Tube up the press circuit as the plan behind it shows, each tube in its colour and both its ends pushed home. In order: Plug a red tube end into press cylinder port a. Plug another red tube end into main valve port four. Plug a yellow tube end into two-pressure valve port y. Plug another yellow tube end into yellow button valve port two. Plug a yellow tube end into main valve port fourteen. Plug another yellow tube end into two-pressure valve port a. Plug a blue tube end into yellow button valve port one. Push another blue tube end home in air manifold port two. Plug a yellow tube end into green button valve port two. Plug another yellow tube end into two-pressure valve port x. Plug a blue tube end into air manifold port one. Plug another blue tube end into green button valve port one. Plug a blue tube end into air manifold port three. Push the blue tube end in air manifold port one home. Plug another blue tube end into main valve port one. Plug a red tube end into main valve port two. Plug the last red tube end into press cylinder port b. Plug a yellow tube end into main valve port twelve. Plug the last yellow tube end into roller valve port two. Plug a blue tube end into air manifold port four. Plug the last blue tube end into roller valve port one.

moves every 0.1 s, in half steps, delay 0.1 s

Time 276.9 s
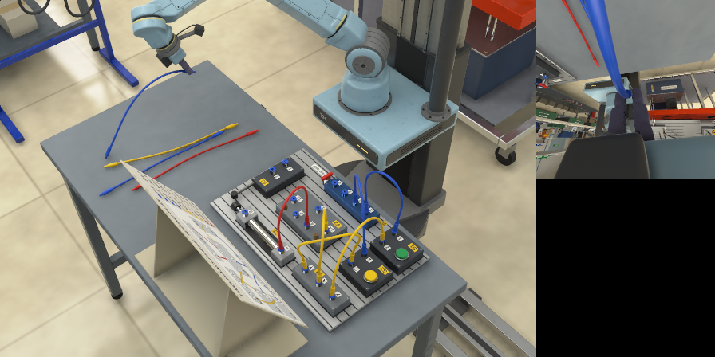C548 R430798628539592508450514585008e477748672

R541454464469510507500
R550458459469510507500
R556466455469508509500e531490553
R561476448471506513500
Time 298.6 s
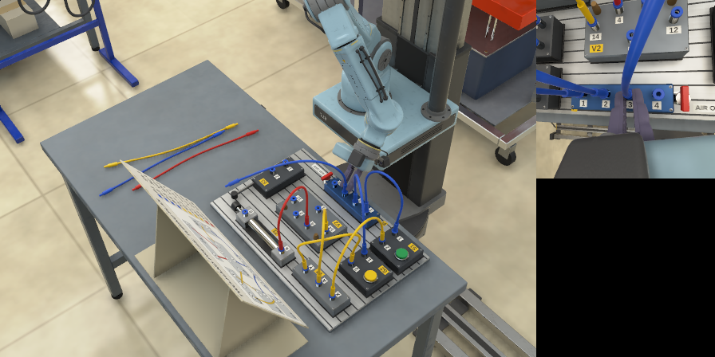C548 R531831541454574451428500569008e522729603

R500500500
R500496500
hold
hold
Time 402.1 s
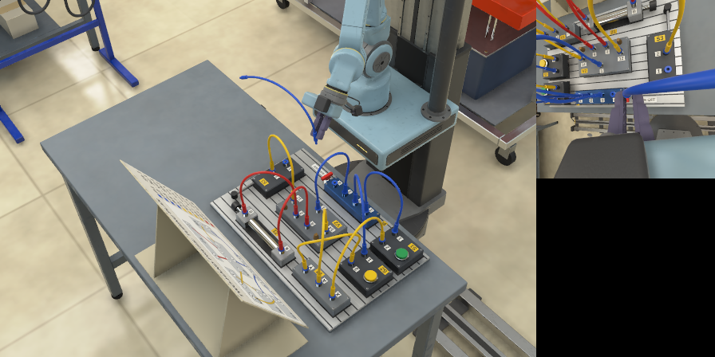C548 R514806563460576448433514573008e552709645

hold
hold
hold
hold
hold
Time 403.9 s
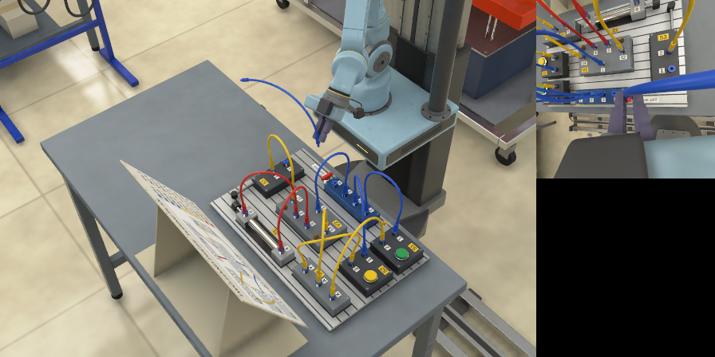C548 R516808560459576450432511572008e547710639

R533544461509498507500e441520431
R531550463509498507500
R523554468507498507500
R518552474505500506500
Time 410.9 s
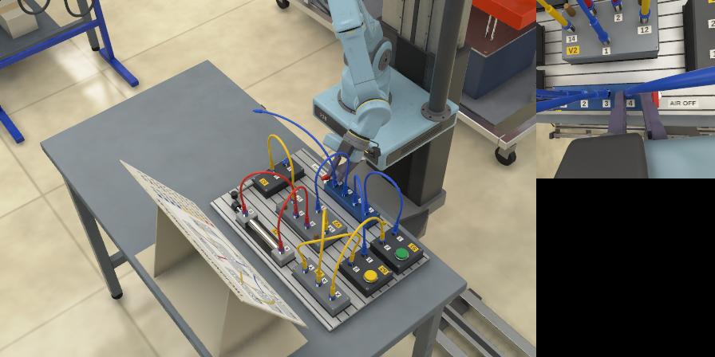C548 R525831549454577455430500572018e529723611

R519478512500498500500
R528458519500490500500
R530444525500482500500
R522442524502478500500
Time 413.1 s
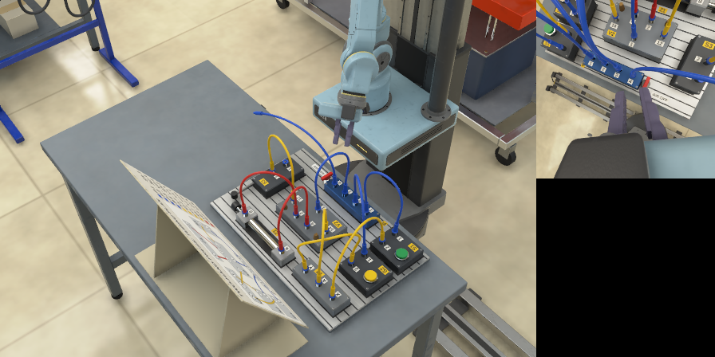C548 R531809558479578441405500533018e552710643

hold
hold
hold
hold
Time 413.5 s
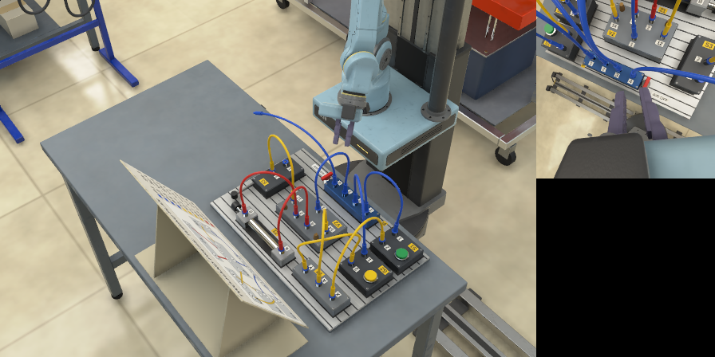C548 R531809558479578441405499533018e553710644

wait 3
Re508500497
hold
R502500500
hold
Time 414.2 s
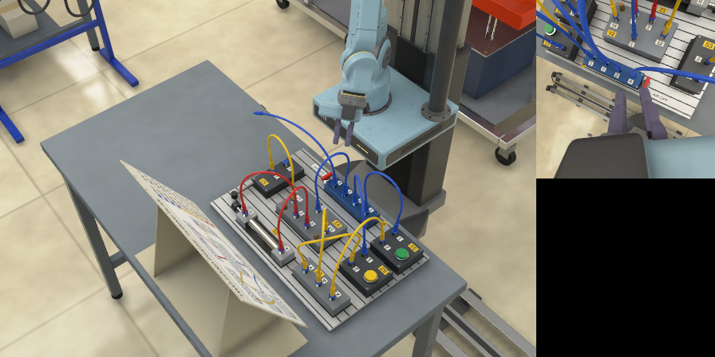C548 R531809558479578441405499532018e553710643

hold
hold
hold
hold
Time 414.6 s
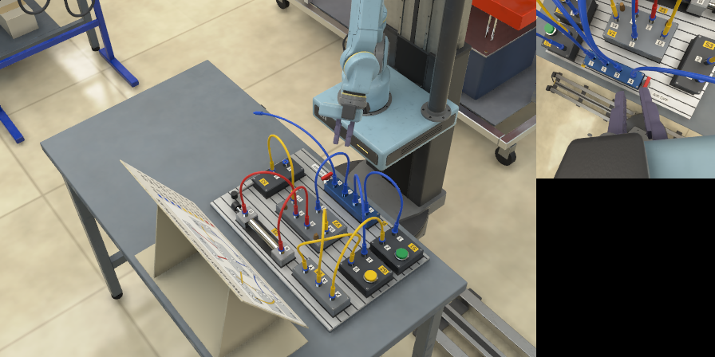C548 R531809558479578441405499532018e554710643

hold
Re508500497
hold
hold
hold
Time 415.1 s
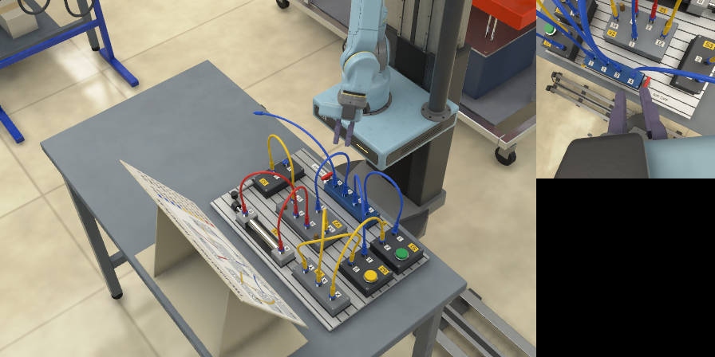C548 R531809558479578441405500532018e554710643

hold
hold
Re508500499
hold
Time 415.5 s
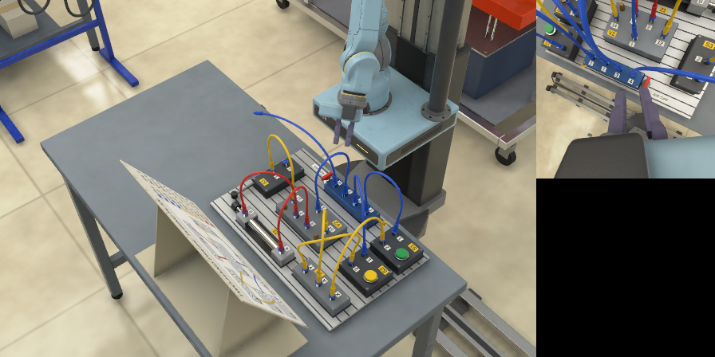C548 R531809558479578441405500533018e554710643

hold
hold
Re508500497
hold
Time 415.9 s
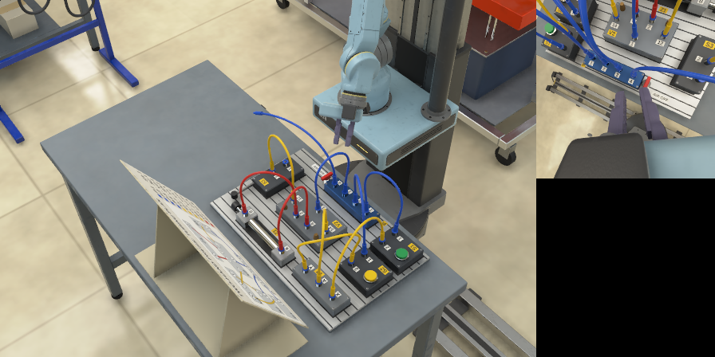C548 R531809558479578441405500533018e556710643

R502500500500498500508
R496494504500490500500
R495488509500482500500
R493488513500478498500e451500535
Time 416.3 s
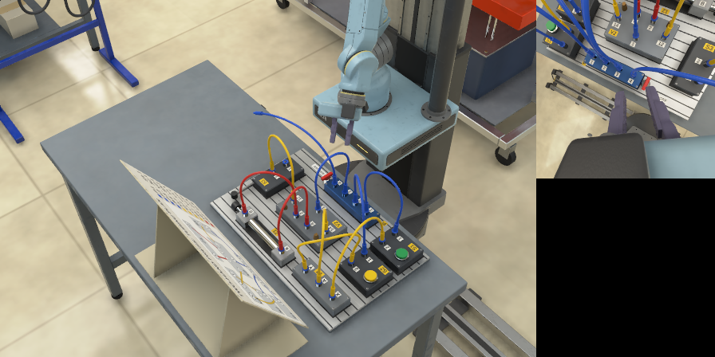C548 R530808559482578440404499528026e555709644

R493490515502474498500
R492490519504466500500e418504546
R484492524506468499500
R482492528510464501500
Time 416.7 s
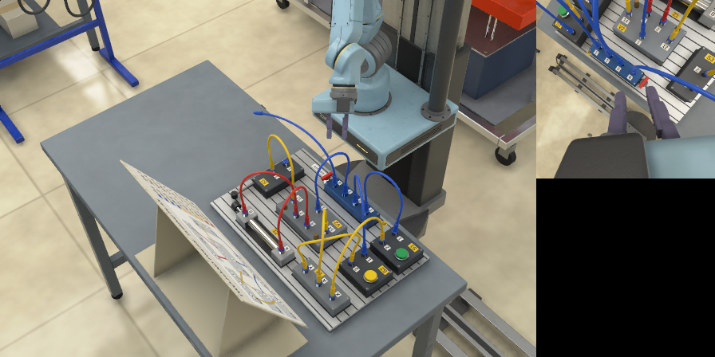C548 R529806562494579439400500510026e543710652

R471496539516466502500
R466502545520472504500e459512538
R463506558522476504500
R452506571524480504500
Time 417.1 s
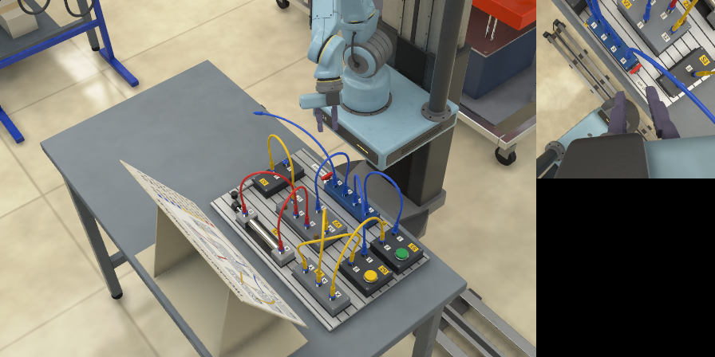C548 R522806573507587452401499484026e528714664

R451504575525482506500
R455504573525482508500
R454506565525482510500
R457506556525484514500
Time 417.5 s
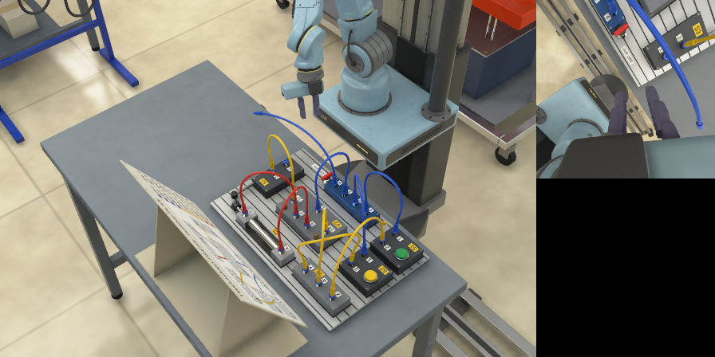C548 R511807589507595470405498470026e525715672

R460506546526486518500
R460504540524488520500
R457504532522490522500
R452504527520490524500
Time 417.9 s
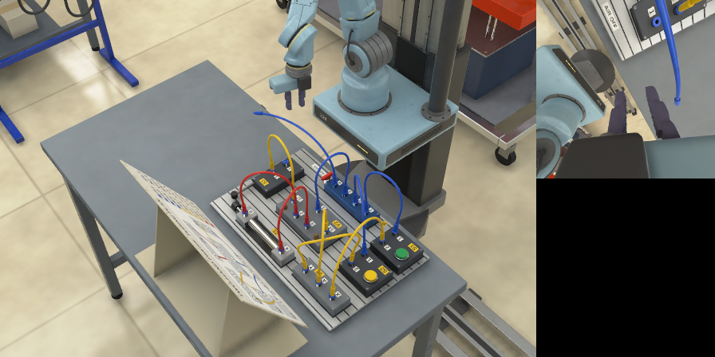C548 R503808597498599485408492461026e529714670

R450506519520490524500
R449508515518490524500
R453506508516492523500e518492452
R456502504516494521500e493498469
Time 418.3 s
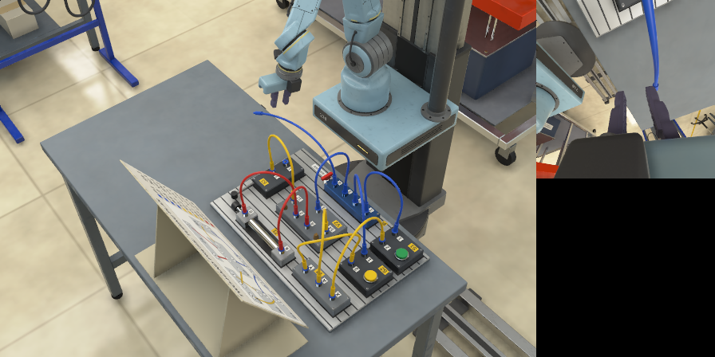C548 R492809602481598499414482453026e537711660

R456504500516492521500
R456504498514492521500
R457504496514494521500
R470504497511496515500
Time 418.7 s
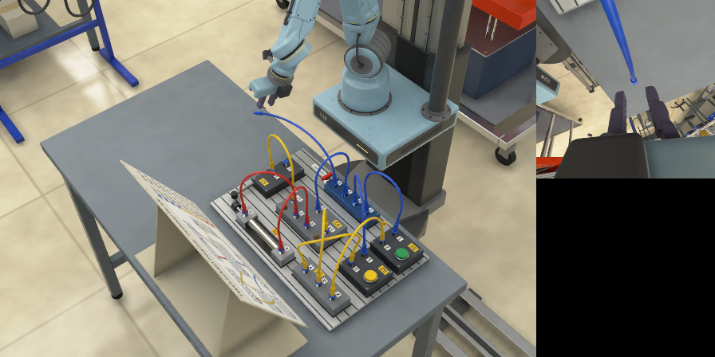C548 R482810602466594509419476446026e532712654

R484502498507496509500
R494500499
hold
R500500500
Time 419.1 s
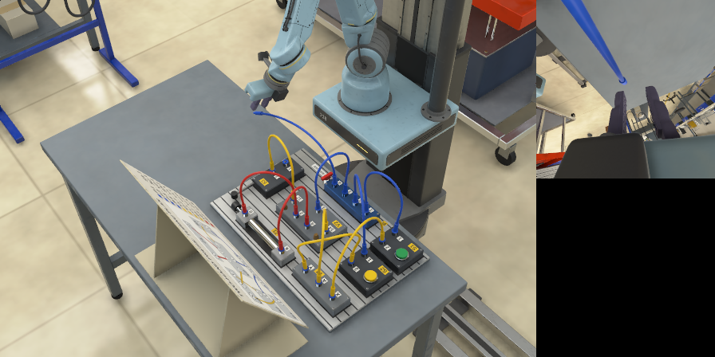C548 R479811602460591512422473443026e528713653

hold
R501500506
R501504514500502500500
R502510522500506500500
R502520522500508500500
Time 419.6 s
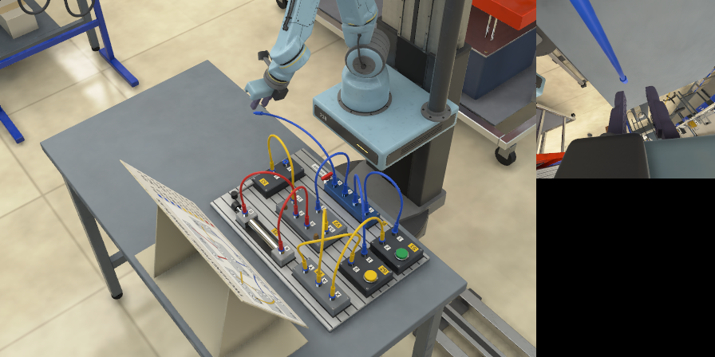C548 R479811603460591512422473444026e529713653

R497528514500506500500
R492534501
R491532493500502500500
R495522492
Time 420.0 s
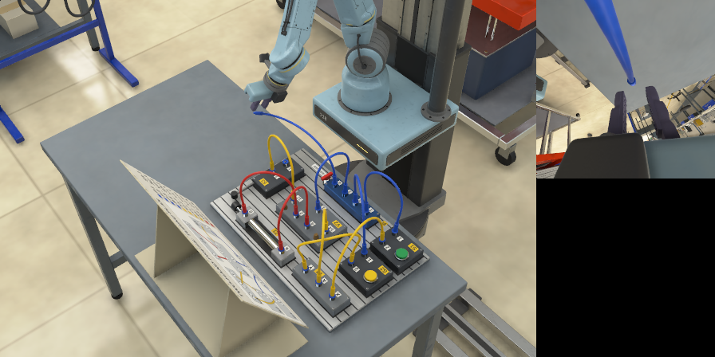C548 R478817606461591514419473447026e524714653

R498510496
hold
R500502500
R500500500500500500474
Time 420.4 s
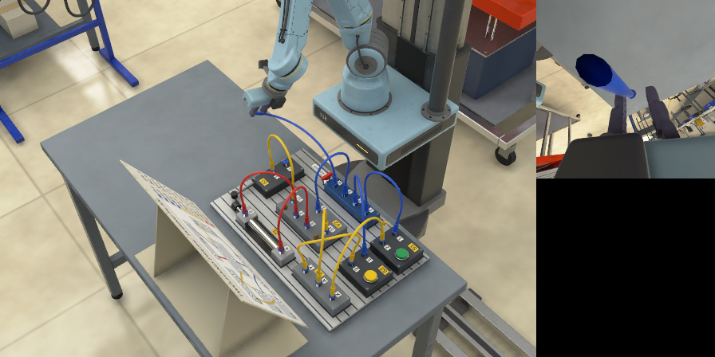C548 R477820605461591514419473447026e519716652

hold
R500500500
hold
hold
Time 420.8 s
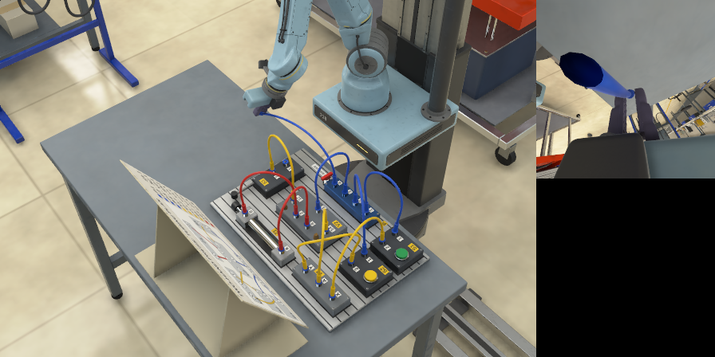C548 R477820605461591514419473447010e519716652

hold
hold
hold
R500496496494500497500
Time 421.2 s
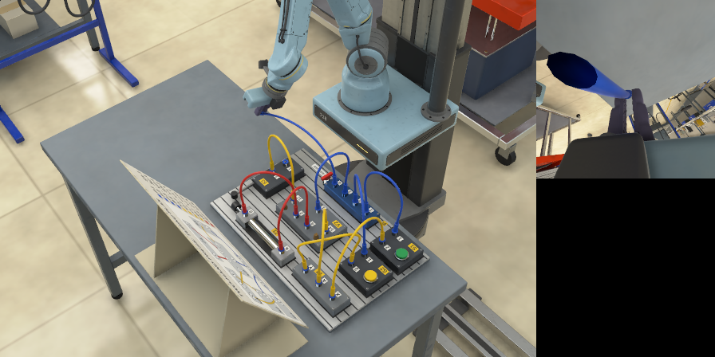C548 R477820605461591514419473447008e519716652

R501492490487500491500e513496511
R502488484483500488500
R502486478477500486500
R502488478474500484500
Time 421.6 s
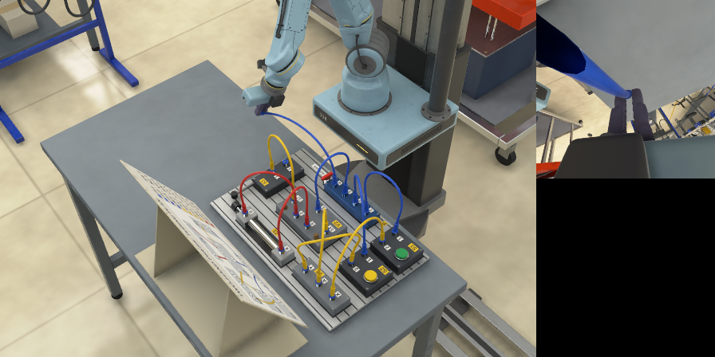C548 R478818603466594507418474450008e520715655

R504490478476500484500
R506492475476500482500
R506494475474500482500
R506498475476500482500
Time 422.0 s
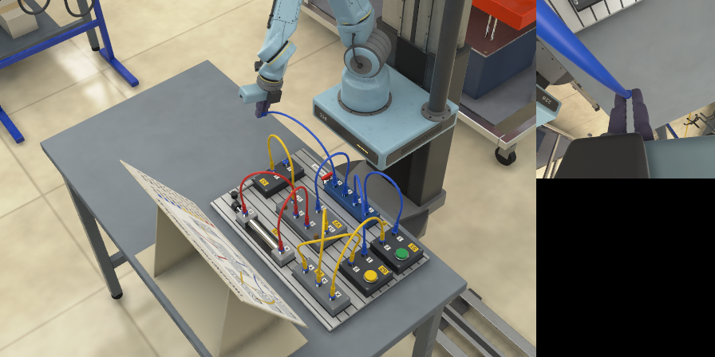C548 R479816597478597489415475454008e517717663

R510498473476502482500
R509500471478502482500
R509500471478502480500
R511502469478502480500
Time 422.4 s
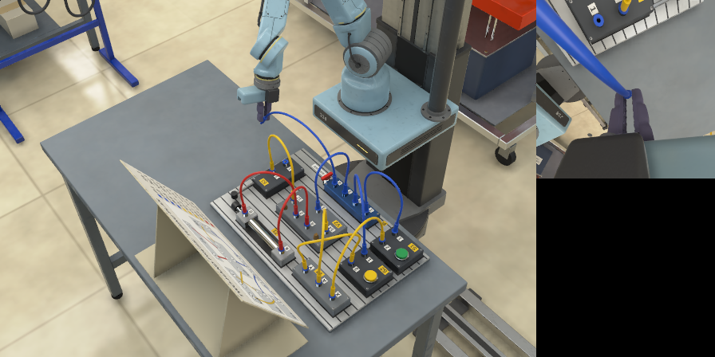C548 R481815591492595470411480460008e505724673

R513502471478502480500
R517502470478502480500
R521506468478502480500
R530512459478504480500
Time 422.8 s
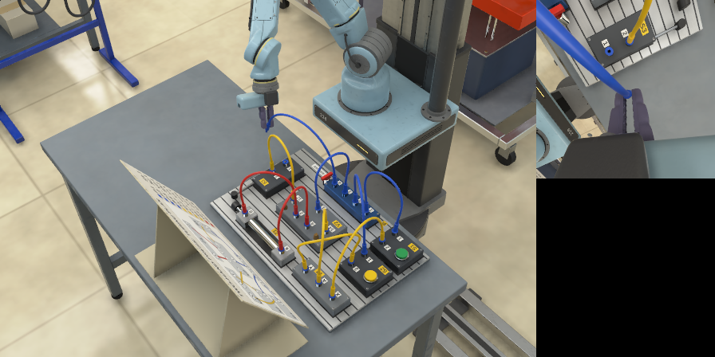C548 R483816585504590456408487464008e497731678

R538520450480504478500
R540532450484504479500
R532540457487504485500
R522538474489502491500
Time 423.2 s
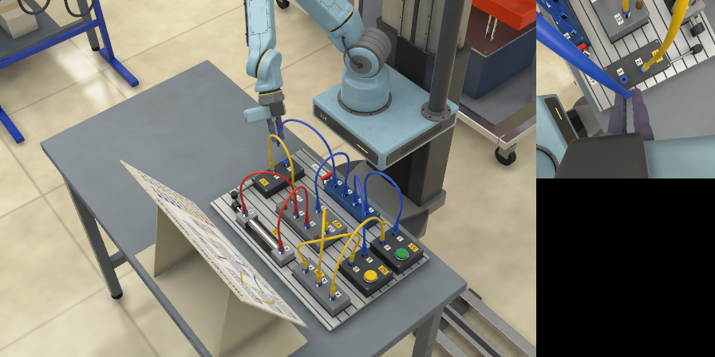C548 R492821574517580443405497468008e485740673

R511532489493502493500
R504518498
hold
hold
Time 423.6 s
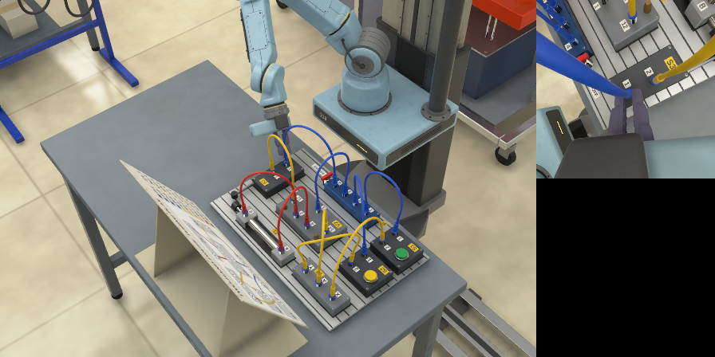C548 R494827571520577439405500469008e482743670

R498504500
R496508500
R498506500
hold
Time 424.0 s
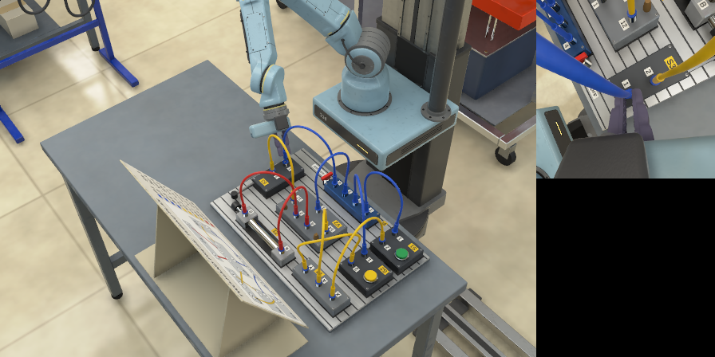C548 R494828571520577439405500469008e482743670

hold
hold
R500502500
R500506502
R500508502
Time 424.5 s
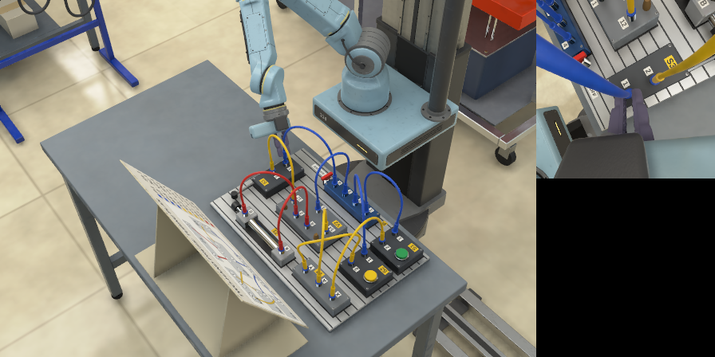C548 R494828571520577439405500469008e482743670

R500508500
hold
hold
hold
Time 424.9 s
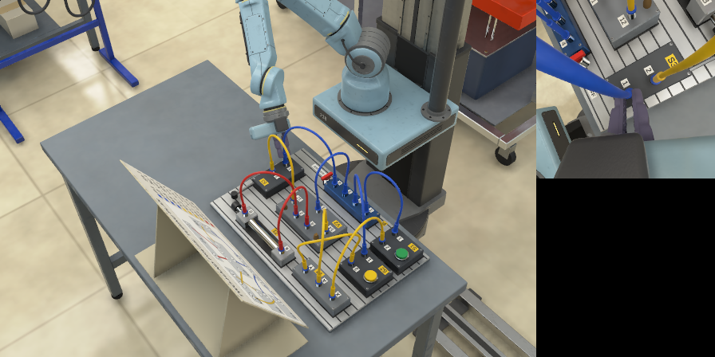C548 R494829571520576439405500469008e481743670

R500508500
R500514500
R500516500
R500518498
R500520498
